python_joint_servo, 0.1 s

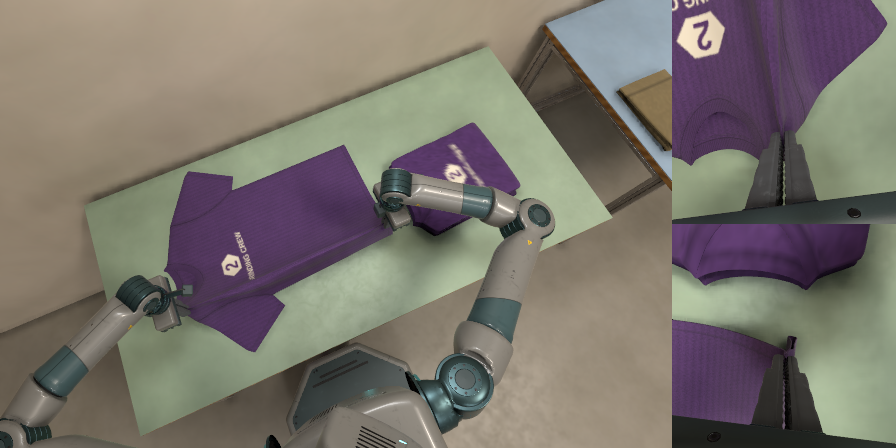R joints 73 56 -66 119 -94 103 -31, 522 -312 100, 0 0 -100, -100 -1 0, 4. L joints 106 58 -109 119 -86 81 -30, 516 318 101, 0 0 -100, -100 -1 0, 4. Torso joints 636. Base. Camera 199 -48 1234, 32 -10 -94, -40 -92 -3
right.servo_j([1.280, 0.982, -1.158, 2.068, -1.635, 1.797, -0.534])
right.gripper.move(0.004)
left.servo_j([1.849, 1.019, -1.904, 2.084, -1.493, 1.418, -0.527])
left.gripper.move(0.004)
torso.move(0.636)
base.move(0.000, 0.000, 0.000)

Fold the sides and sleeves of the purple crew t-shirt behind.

right.servo_j([1.413, 0.957, -1.211, 1.988, -1.563, 1.821, -0.564])
right.gripper.move(0.001)
left.servo_j([1.906, 0.988, -1.871, 2.005, -1.416, 1.480, -0.581])
left.gripper.move(0.000)
base.move(0.000, 0.000, -0.001)
